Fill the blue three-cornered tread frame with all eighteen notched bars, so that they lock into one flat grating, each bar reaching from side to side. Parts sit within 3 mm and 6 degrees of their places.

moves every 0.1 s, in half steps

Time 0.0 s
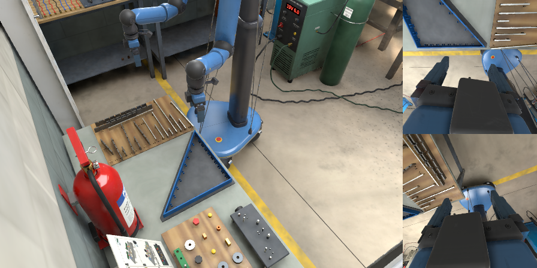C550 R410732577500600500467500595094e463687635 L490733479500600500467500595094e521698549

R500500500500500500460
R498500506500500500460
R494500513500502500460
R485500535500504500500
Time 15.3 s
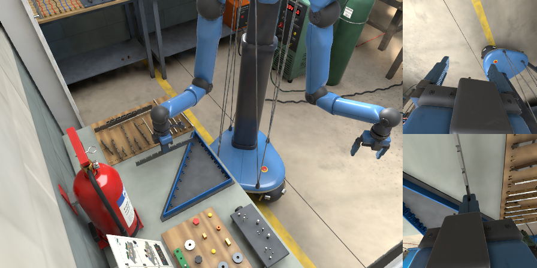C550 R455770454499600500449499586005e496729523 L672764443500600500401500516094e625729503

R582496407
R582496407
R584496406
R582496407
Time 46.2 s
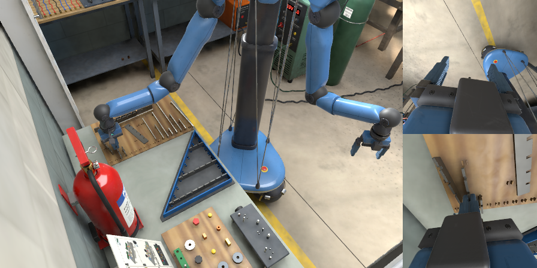C550 R392779470500600500585500553005e460714511 L672764443500600500401500516094e625729503

R502456501
R500466500
R500480500
hold
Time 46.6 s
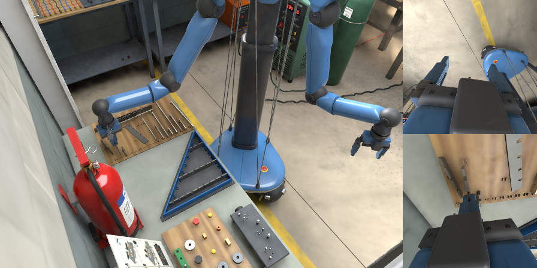C550 R392773470500600500585500553005e461715511 L672764443500600500401500516094e625729503

hold
R500498500
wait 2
R506494500500498500500
R520490497500492500500
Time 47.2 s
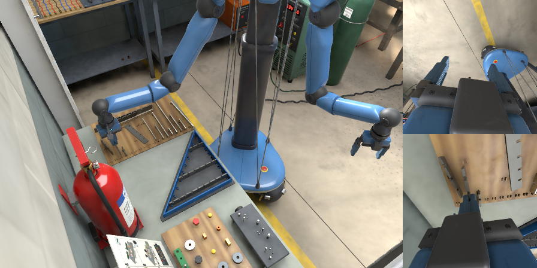C550 R392773470500600500585500553005e461715511 L672764443500600500401500516094e625729503

R545486495500480500500
R572484490502466501500
R598488485502456501500
R616496482502450501500
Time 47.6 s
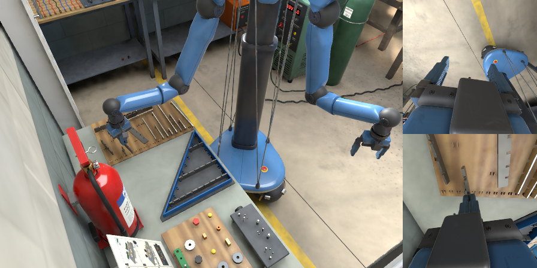C550 R407770468499600501570500572005e472721514 L672764443500600500401500516094e625729503

R620500481502446501500
R618498481500444500500
R620498483500444500500
R618500483502446501500
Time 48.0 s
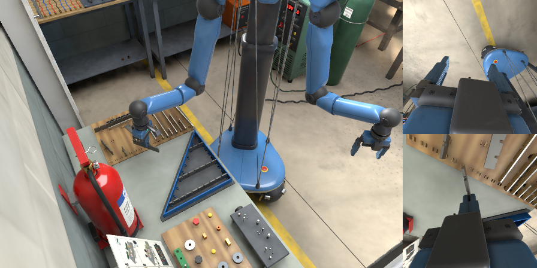C550 R434770464498600501534500594005e489728520 L672764443500600500401500516094e625729503

R618500481502446501500
R618500481500446500500
R620500481500444500500
R620500481500444500500
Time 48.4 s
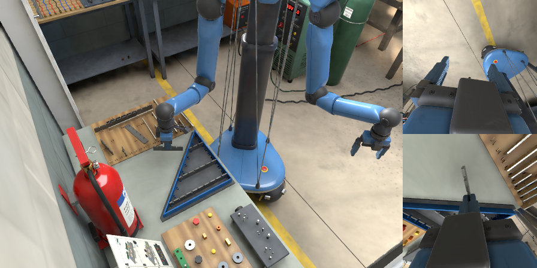C550 R460770460496600500493499600005e500730528 L672764443500600500401500516094e625729503

R620502481500446500500
R615502480498450499500
R592504484498458499500
R568506489500468500500
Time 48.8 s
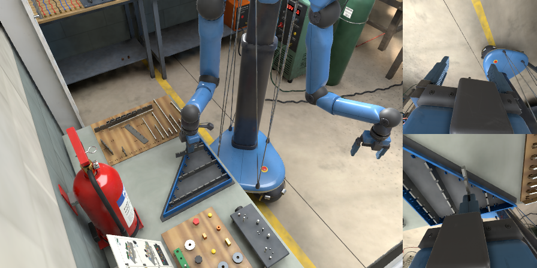C550 R484770456495600498457499590005e505731533 L672764443500600500401500516094e625729503

R540508493500482500500
R516510496
R502510499498498499500
R500506500
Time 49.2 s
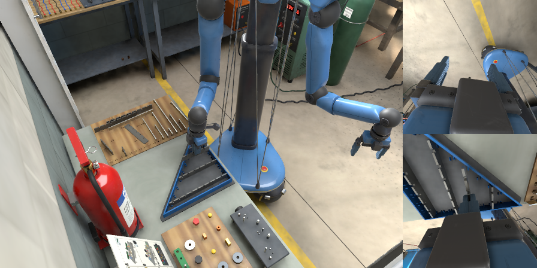C550 R489772455495600497449500586005e505731534 L672764443500600500401500516094e625729503

R500502500
hold
hold
R500506500
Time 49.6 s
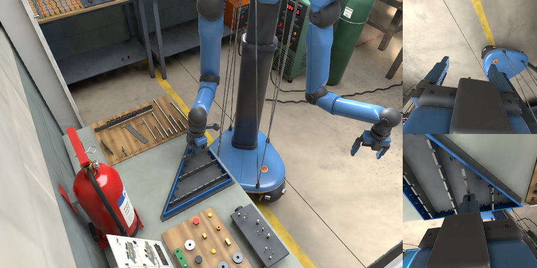C550 R489773455495600497449500586005e505731534 L672764443500600500401500516094e625729503

R499512502
R501514502
R501512502
R503508503
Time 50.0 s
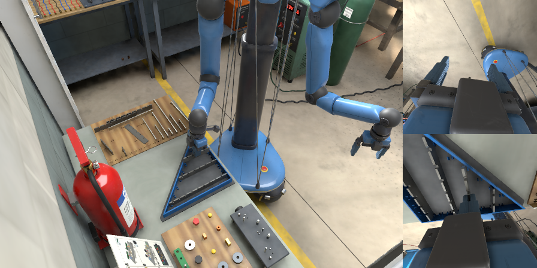C550 R489776456495600497449500586005e505731535 L672764443500600500401500516094e625729503

R507502504
R505502504501500498500
R499506502504500495500
R498512501504500493500
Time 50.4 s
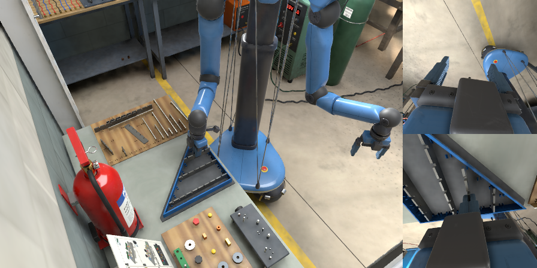C550 R490778456498600499449500586005e505731535 L672764443500600500401500516094e625729503

R498514499504500495500
R498516499
R498516501501500498500
R499516502
